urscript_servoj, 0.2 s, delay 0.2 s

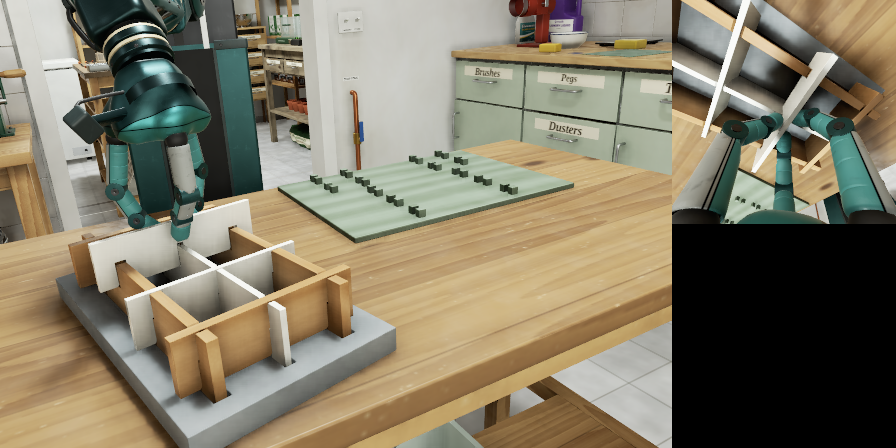R joints 13 -3 100 25 -65 139, 416 -38 97, -1 -1 -100, -92 -40 1, 14, tips 0 -10 153, 16 9 153, -16 9 153. Torso joints 842. Base. Camera 976 -11 289, -90 23 -36, 27 96 -6
servoj([0.2319, -0.0541, 1.7369, 0.4300, -1.1362, 2.4273])
rq_move(230)
set_thumb([0.000, -0.010, 0.153])
set_index([0.016, 0.009, 0.153])
set_middle([-0.016, 0.009, 0.153])
set_torso([0.842])
set_base([0.000, 0.000, 0.0000])

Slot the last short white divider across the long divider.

servoj([0.2320, -0.0537, 1.7132, 0.4349, -1.1144, 2.4160])
rq_move(255)
set_thumb([0.000, -0.005, 0.151])
set_index([0.014, 0.008, 0.152])
set_middle([-0.015, 0.009, 0.152])
set_base([0.000, 0.000, -0.0001])
